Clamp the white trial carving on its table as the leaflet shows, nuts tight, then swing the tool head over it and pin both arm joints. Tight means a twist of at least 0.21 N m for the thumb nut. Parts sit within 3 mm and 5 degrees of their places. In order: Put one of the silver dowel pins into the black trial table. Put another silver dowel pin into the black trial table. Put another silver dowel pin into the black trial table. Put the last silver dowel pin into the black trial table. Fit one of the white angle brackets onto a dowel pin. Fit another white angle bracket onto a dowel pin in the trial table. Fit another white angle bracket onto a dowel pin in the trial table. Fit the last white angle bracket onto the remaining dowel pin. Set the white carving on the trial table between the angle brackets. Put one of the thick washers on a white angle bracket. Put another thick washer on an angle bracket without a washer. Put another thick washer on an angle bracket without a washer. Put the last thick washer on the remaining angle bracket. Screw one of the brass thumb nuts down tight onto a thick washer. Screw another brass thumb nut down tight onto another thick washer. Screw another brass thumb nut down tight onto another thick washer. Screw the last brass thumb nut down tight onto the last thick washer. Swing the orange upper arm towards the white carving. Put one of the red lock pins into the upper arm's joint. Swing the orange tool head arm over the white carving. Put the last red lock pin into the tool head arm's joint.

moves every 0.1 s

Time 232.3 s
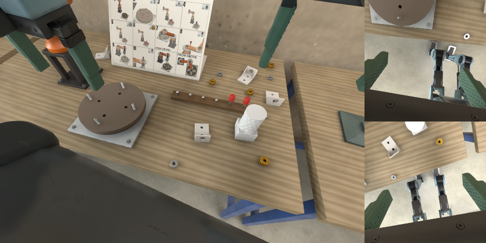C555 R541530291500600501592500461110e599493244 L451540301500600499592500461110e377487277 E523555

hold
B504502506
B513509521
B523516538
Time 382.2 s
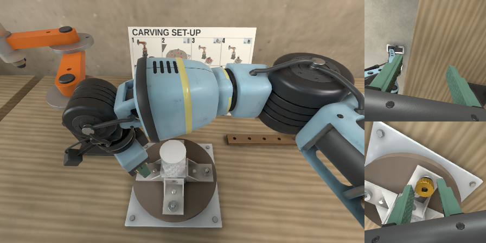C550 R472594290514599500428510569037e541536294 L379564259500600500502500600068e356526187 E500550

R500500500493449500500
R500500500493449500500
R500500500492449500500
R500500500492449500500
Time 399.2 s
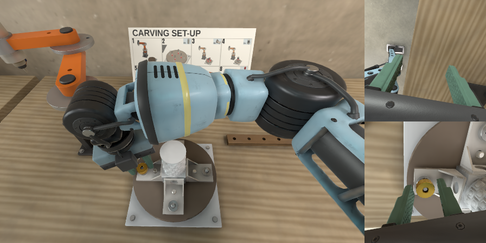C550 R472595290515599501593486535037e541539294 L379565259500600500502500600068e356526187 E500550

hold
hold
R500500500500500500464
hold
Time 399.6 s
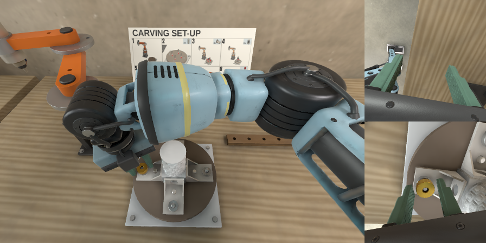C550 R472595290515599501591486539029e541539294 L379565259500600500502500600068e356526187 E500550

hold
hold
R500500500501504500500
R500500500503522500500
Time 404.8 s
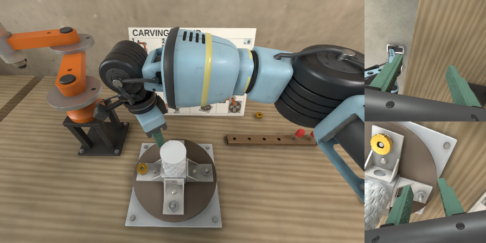C550 R483588311513599500444507582040e549534295 L379565259500600500502500600068e356526187 E500550

R545501528496465502500
R547500525496462502500
R548500523496461502500
R549501522496460502500
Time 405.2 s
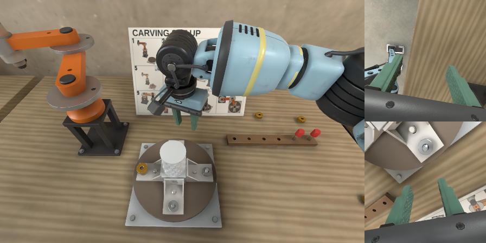C550 R504588322510600500408509538040e569535296 L379565259500600500502500600068e356526187 E500550

R549501521496460502500
R549500520496460502500
R549500520497459502500
R548500520498459502500
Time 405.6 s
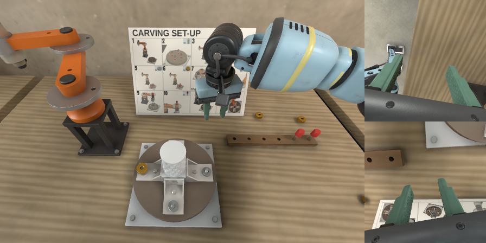C550 R526588331506600500403506477040e586536292 L379565259500600500502500600068e356526187 E500550

R549500521498459502500
R549500521498459502500e527498489
R549501521498459502500e524497489
R549502520499459502500
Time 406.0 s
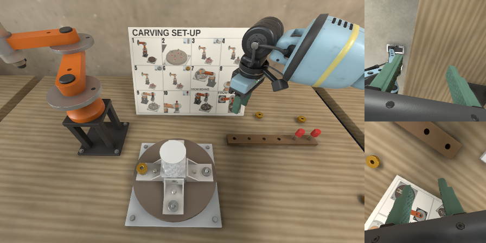C550 R547588341503600500434502425040e599535287 L379564259500600500502500600068e356526187 E500550

R549505520499460502500
R548512520499461501500
R545519519500462501500
R536525515500469501500
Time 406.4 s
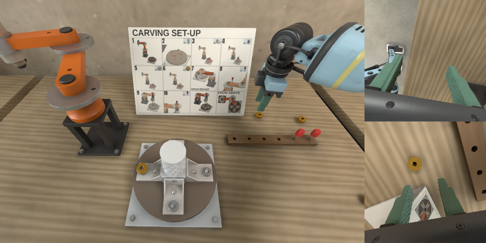C550 R567595349501600500486500401040e606538283 L379564259500600500502500600068e356526187 E500550

R522529509500481501500
R511524504500490500500
R504511502
R500502501
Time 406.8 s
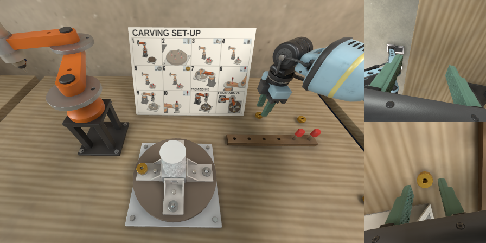C550 R572603351501600500499500400040e607543282 L379564259500600500502500600068e356526187 E500550

hold
hold
R500507500501500501500
R501515500501499501500
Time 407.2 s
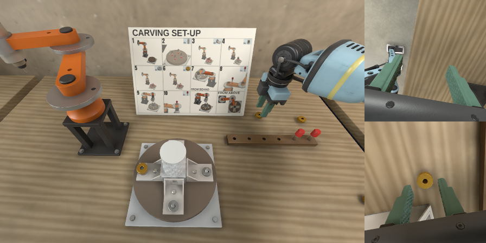C550 R572605351500600501499501400040e607543282 L379564259500600500502500600068e356526187 E500550

R501517500
R500515500
R500509500
hold
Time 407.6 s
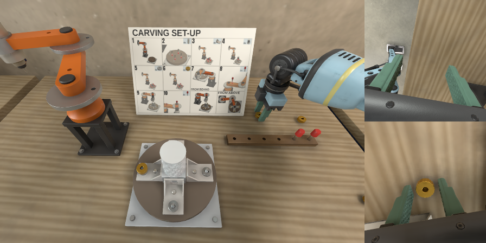C550 R572610351500600501500501400040e607546282 L379564259500600500502500600068e356526187 E500550

hold
R500500499500500500460
hold
R500500500
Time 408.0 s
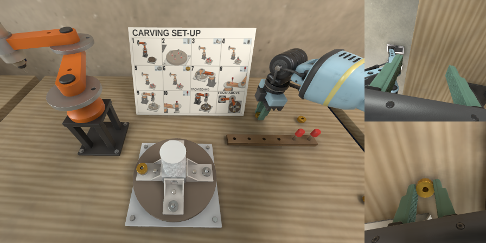C550 R572610351500600501500501400026e607546282 L379564259500600500502500600068e356526187 E500550

hold
R498497500500499500500
R493487497500494500500
R486476493500488500500
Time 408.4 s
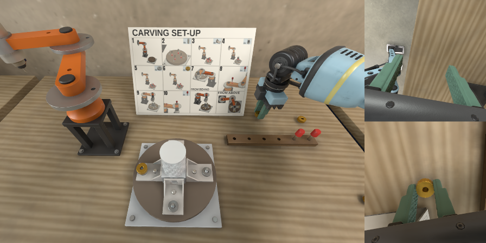C550 R570606350500600501506501400026e607545282 L379564259500600500502500600068e356526187 E500550

R474473487500479500500
R462478481500470500500
R456484478500465500500e494490504
R455487478499464500500
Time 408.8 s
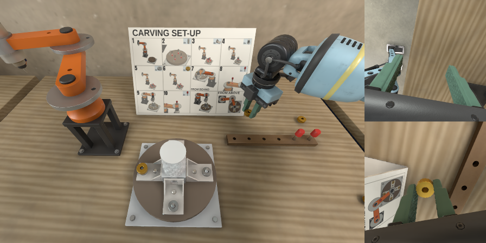C550 R553597342500600501550501414026e606541283 L379565259500600500502500600068e356526187 E500550

R455489478499463500500
R455492477499463501500
R454493477500463501500
R454492477500463500500
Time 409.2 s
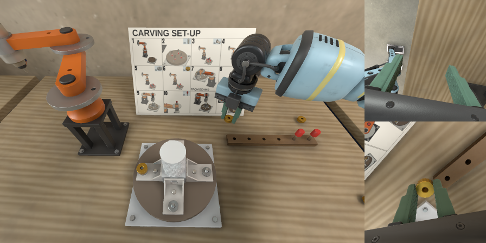C550 R533594331500600501589501455026e599539287 L379565259500600500502500600068e356526187 E500550

R455492477500463500500
R455492477500463500500
R455492477500463500500e471493511
R454493478500463500500
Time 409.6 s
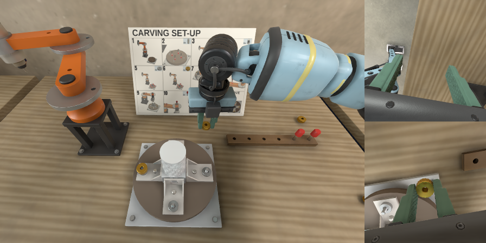C550 R513590321500600501599500511026e587537292 L379564259500600500502500600068e356526187 E500550

R454495477499463500500
R456496478499465501500
R463500481500470501500
R471504485500476500500
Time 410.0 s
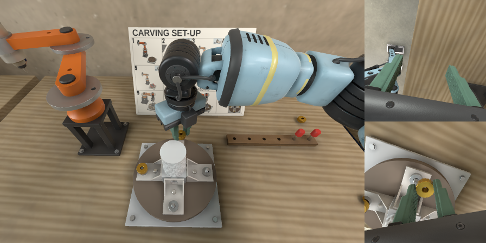C550 R496590312500600500582500557026e573536296 L379564259500600500502500600068e356526187 E500550

R484504492500487500500
hold
hold
hold
